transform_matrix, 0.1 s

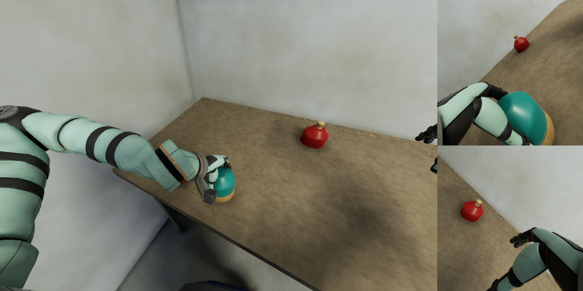R 476 -355 200, 0 1 -100, 93 -38 0, 81, tips 13 -10 103, 18 89 104, 3 89 105. L 421 78 69, 4 -13 -99, -94 34 -8, 78, tips 13 6 104, 18 -86 105, 3 -83 106. Base. Head 12 32. Camera 189 18 436, 70 18 -70, 20 -98 -4
right matrix: 0.376 0.927 0.001 0.476 0.927 -0.376 0.006 -0.355 0.006 -0.001 -1.000 0.200; gripper: 0.081; thumb: 0.013 -0.010 0.103; index: 0.018 0.089 0.104; middle: 0.003 0.089 0.105
left matrix: -0.349 -0.936 0.040 0.421 -0.932 0.342 -0.125 0.078 0.104 -0.081 -0.991 0.069; gripper: 0.078; thumb: 0.013 0.006 0.104; index: 0.018 -0.086 0.105; middle: 0.003 -0.083 0.106
base: 0.000 0.000 0.000
head: 0.211 0.563

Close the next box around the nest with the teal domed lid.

right matrix: 0.376 0.927 0.000 0.478 0.927 -0.376 0.007 -0.355 0.007 -0.003 -1.000 0.200
left matrix: -0.348 -0.936 0.045 0.422 -0.932 0.340 -0.126 0.078 0.103 -0.086 -0.991 0.068; gripper: 0.063; thumb: 0.014 -0.024 0.107; index: 0.017 -0.069 0.108; middle: 0.004 -0.071 0.105
head: 0.212 0.564
